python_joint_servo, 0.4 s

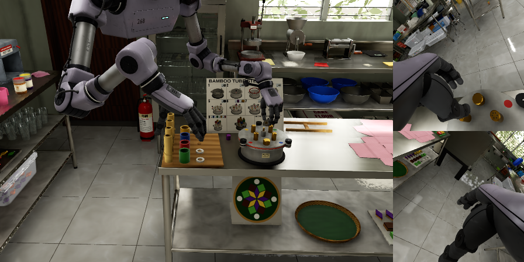R joints 11 30 122 48 -92 -12, 480 -311 413, 0 0 -100, 82 57 0, 96, tips 15 -12 123, 26 105 124, 5 106 125, -16 106 122, -40 102 103. L joints -12 26 109 40 -60 -23, 410 340 213, 1 0 -100, -88 48 -1, 40, tips 14 -19 124, 23 -74 126, 5 -74 125, -11 -40 66, -27 -38 60. Torso joints 706. Base. Camera 1037 -924 806, -57 70 -43, 77 63 0
right.servo_j([0.200, 0.528, 2.132, 0.836, -1.608, -0.202])
right.gripper.move(0.096)
right.move_thumb(0.015, -0.012, 0.123)
right.move_index(0.026, 0.105, 0.124)
right.move_middle(0.005, 0.106, 0.125)
right.move_ring(-0.016, 0.106, 0.122)
right.move_little(-0.040, 0.102, 0.103)
left.servo_j([-0.211, 0.461, 1.906, 0.691, -1.046, -0.404])
left.gripper.move(0.040)
left.move_thumb(0.014, -0.019, 0.124)
left.move_index(0.023, -0.074, 0.126)
left.move_middle(0.005, -0.074, 0.125)
left.move_ring(-0.011, -0.040, 0.066)
left.move_little(-0.027, -0.038, 0.060)
torso.move(0.706)
base.move(0.000, 0.000, 0.000)

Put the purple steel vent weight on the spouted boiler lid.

right.servo_j([0.201, 0.527, 2.132, 0.836, -1.609, -0.202])
left.servo_j([-0.210, 0.462, 1.905, 0.691, -1.046, -0.405])
left.gripper.move(0.041)
left.move_thumb(0.015, -0.019, 0.124)
left.move_middle(0.005, -0.075, 0.125)
left.move_ring(-0.012, -0.041, 0.065)
base.move(0.037, -0.025, 0.173)
